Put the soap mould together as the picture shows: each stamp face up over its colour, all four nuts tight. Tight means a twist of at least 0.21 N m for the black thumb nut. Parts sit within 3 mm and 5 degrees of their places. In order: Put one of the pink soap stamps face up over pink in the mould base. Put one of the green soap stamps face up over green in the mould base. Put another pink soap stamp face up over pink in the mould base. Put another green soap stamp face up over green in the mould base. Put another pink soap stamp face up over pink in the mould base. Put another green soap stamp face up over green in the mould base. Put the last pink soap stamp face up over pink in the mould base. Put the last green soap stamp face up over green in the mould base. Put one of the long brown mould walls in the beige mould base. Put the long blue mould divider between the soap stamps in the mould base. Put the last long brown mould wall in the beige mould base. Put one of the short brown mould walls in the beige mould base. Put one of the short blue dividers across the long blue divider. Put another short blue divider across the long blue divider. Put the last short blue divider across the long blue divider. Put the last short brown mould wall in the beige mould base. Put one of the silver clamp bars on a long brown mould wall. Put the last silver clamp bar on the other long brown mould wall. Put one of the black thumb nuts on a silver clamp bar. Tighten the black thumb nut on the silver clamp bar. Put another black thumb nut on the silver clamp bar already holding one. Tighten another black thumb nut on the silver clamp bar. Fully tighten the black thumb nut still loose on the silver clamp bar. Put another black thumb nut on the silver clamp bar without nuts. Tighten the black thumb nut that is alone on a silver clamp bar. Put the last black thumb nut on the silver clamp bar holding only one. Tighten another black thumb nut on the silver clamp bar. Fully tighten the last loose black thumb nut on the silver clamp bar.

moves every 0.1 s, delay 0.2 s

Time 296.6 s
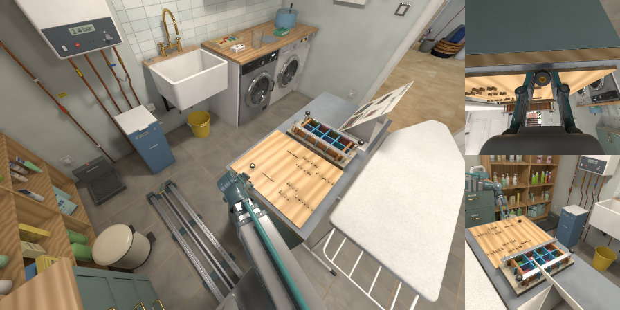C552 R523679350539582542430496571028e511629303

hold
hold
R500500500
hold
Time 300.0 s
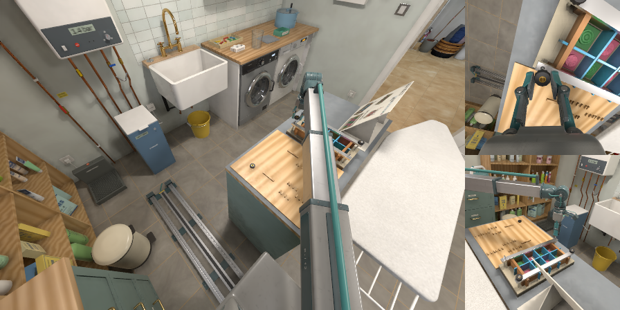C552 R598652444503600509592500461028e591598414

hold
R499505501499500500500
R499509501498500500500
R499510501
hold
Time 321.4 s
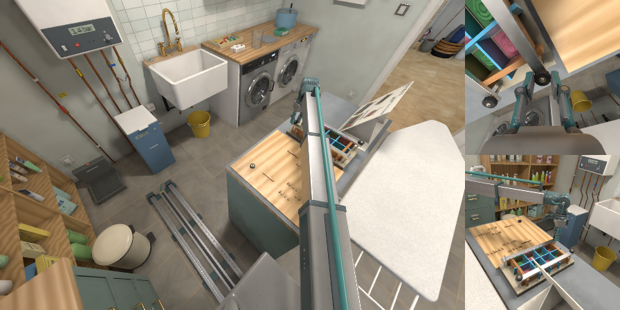C552 R598661444500600501401500487029e592605419

R500500498499565501500
R500500498500566501500
R500501498500566501500
R499501498500566500500
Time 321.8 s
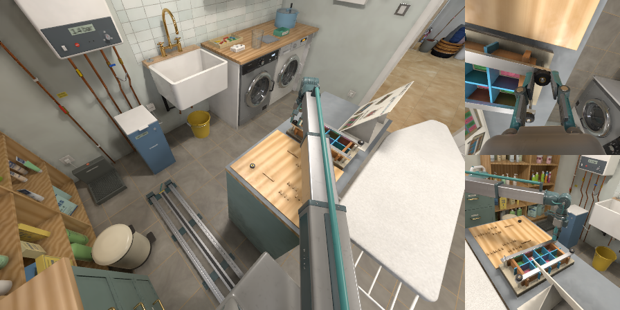C552 R598661444500600500415500552029e593605420

R499501498500566500500
R499501499500566500500
R499501499500566501500
R499501499500565501500
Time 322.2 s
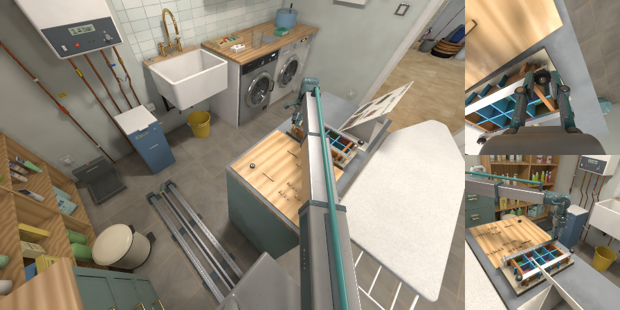C552 R598661444500600500486500599029e593605420

R499500499500565500500
R499500499500566500500
R499500500500566500500
R499500500500566500500
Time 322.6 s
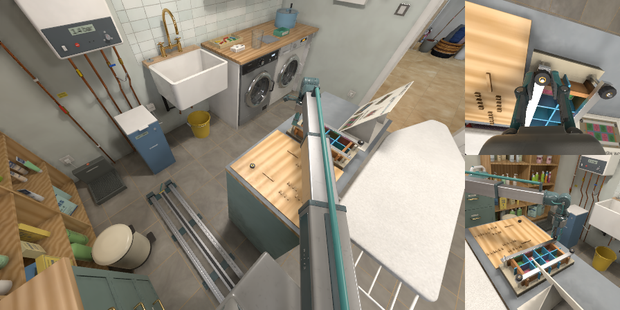C552 R598661444500600500560500580029e593606419

R499500500500562500500
R500500500500544500500
R500500500500523500500
hold
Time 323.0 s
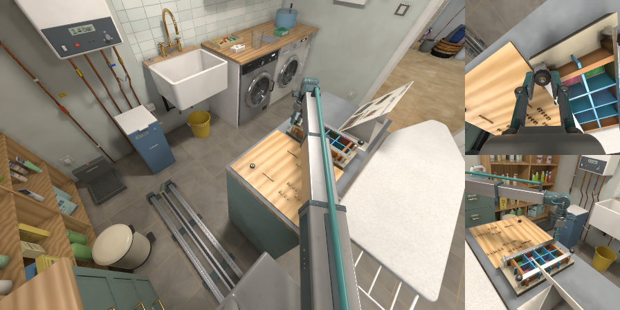C552 R598661444500600500599500515029e592606419

hold
hold
R500500500500495500514
R500500500500488500512
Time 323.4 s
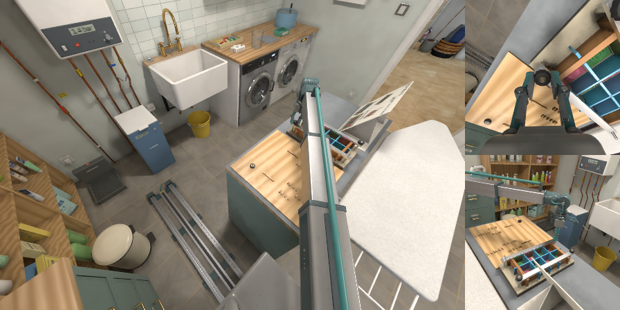C552 R598661444500600500600500495029e592606419

R500500500500470500500
R500500500500453500500
R500500500500440500500
R500500500500435500500
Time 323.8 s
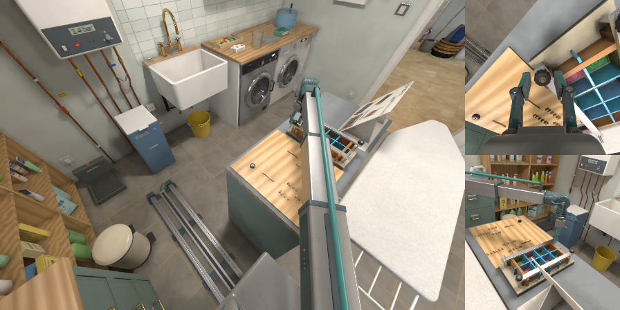C552 R598661444500600500599500516041e592606419

R500500500500434500500
R500500500500434500500
R500500500500434500500
R500500500500434500500
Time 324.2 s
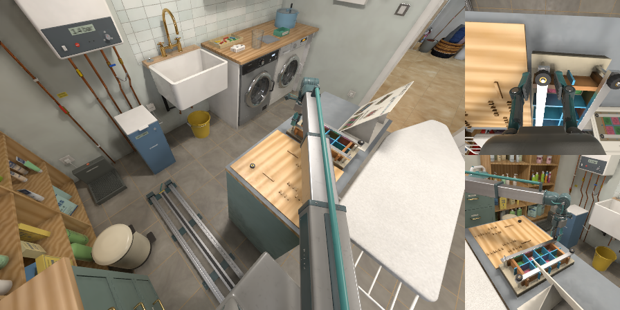C552 R598661444500600500561500580041e592606419

R500500500500435500500
R500500500500435500500
R500500500500435500500
R500500500500434500500
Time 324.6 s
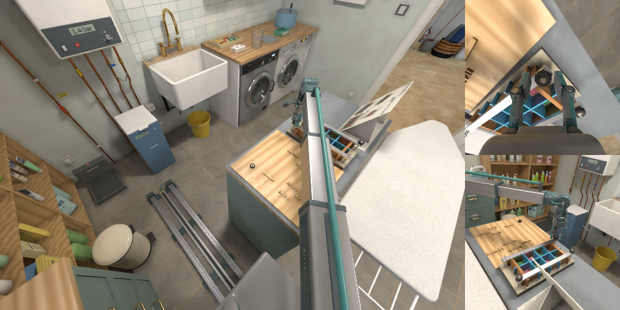C552 R598661444500600500487500599041e593606419

R500500500500434500500
R500500500500434500500
R500500500500434500500
R500500500500434500500
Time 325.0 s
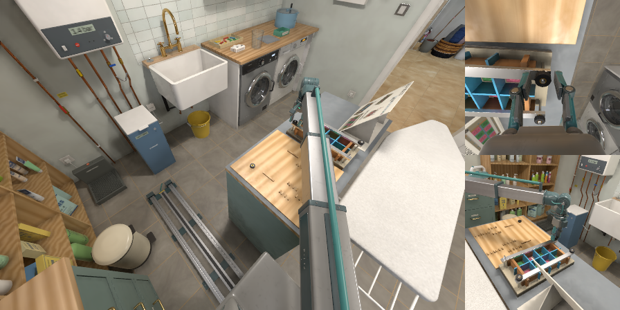C552 R598661444500600500421500561041e593606419

R500500500500434500500
R500500500500435500500
R500500500500435500500
R500500500500434500500
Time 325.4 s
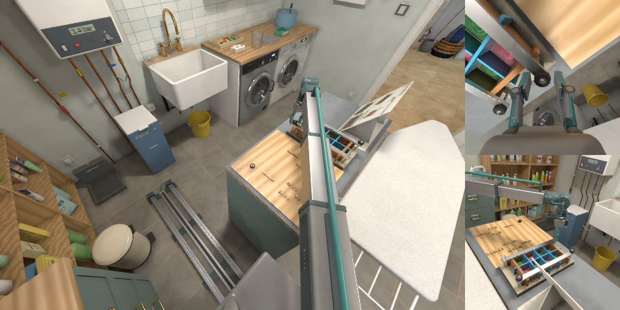C552 R598661444500600500401500487041e593606419

R500500500500434500500
R500501500500434500500
R500501500501435500500
R500500500501434500500
